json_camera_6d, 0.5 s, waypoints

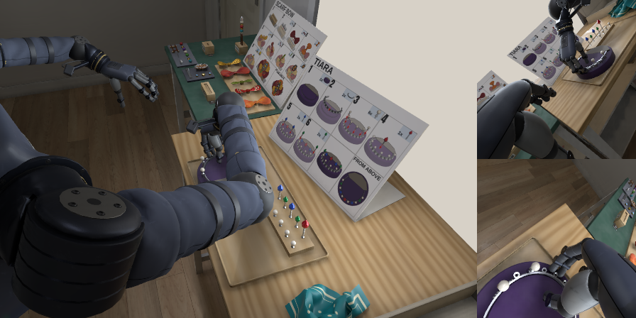R -70 -9 1050, 11 82 57, -55 -43 72, 29, tips 15 25 124, 24 69 125, 6 69 125, -10 41 66, -22 40 60. L -316 -181 1105, 33 76 56, -91 11 39, 96, tips 15 12 123, 21 -106 124, 4 -106 125, -13 -107 122, -28 -104 102. Base. Camera 738, 1 -75 -66
{"right": {"position": [-0.070, -0.009, 1.050], "rotation": [-0.831, 0.386, -0.400, -0.545, -0.429, 0.720], "gripper": 0.029, "thumb": [0.015, 0.025, 0.124], "index": [0.024, 0.069, 0.125], "middle": [0.006, 0.069, 0.125], "ring": [-0.010, 0.041, 0.066], "little": [-0.022, 0.040, 0.060]}, "left": {"position": [-0.316, -0.181, 1.105], "rotation": [-0.231, 0.637, -0.735, -0.915, 0.114, 0.387], "gripper": 0.096, "thumb": [0.015, 0.012, 0.123], "index": [0.021, -0.106, 0.124], "middle": [0.004, -0.106, 0.125], "ring": [-0.013, -0.107, 0.122], "little": [-0.028, -0.104, 0.102]}, "base": [0.000, 0.000, 0.000]}

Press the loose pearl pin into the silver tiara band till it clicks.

{"right": {"position": [-0.071, -0.011, 1.052], "rotation": [-0.831, 0.387, -0.399, -0.546, -0.429, 0.720], "gripper": 0.029, "thumb": [0.015, 0.025, 0.124], "index": [0.024, 0.069, 0.125], "middle": [0.006, 0.070, 0.125], "ring": [-0.010, 0.041, 0.065], "little": [-0.022, 0.040, 0.060]}, "left": {"position": [-0.317, -0.181, 1.105], "rotation": [-0.231, 0.637, -0.735, -0.915, 0.114, 0.387], "gripper": 0.096, "thumb": [0.015, 0.012, 0.123], "index": [0.021, -0.106, 0.124], "middle": [0.004, -0.106, 0.125], "ring": [-0.013, -0.107, 0.122], "little": [-0.028, -0.104, 0.102]}, "base": [0.000, 0.000, 0.000]}
